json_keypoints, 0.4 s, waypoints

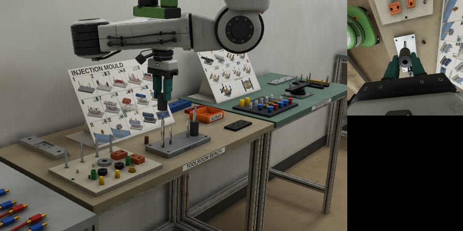R 696 -135 207, 0 0 -100, 100 -1 0, 33. Base. Camera -242 898 570, 62 -72 -30, -75 -66 2
{"arm": {"points": [696.4, -134.9, 326.6, 669.7, -135.0, 206.6, 723.0, -135.3, 206.6]}, "base": [0.0, 0.0, 0.000]}

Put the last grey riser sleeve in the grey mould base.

{"arm": {"points": [696.1, -137.1, 247.3, 674.6, -137.4, 127.3, 717.3, -137.7, 127.3]}, "base": [0.1, 0.1, 0.000]}
